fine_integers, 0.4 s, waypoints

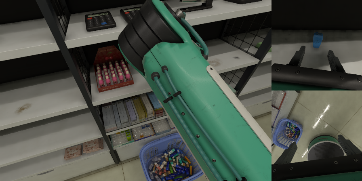R 613 29 849, 0 0 -100, 0 -100 0, 110. L 723 603 855, 80 43 -42, 47 -88 0, 60. Camera 29 471 1234, 61 39 -69, 48 -88 -7
61339,2920,84928,31396,12,-27,11000,72305,60313,85485,-23762,-5991,-15107,6039

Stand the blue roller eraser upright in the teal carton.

61316,2931,84944,31411,15,-14,11000,78392,63521,84343,-23846,-5840,-15151,6039
